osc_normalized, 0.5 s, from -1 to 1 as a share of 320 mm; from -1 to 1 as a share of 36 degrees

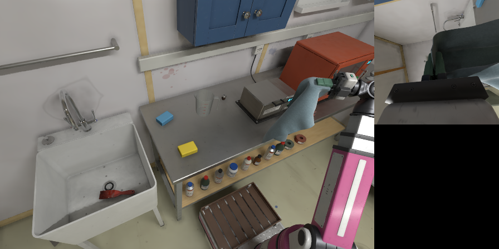R 394 -168 1352, 66 74 -6, -2 -6 -100, 2. Camera 71 582 1784, 59 -30 -75, -43 -90 3

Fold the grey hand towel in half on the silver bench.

[0.028, 0.038, -0.275, -0.451, 0.287, -0.372, 1.00]
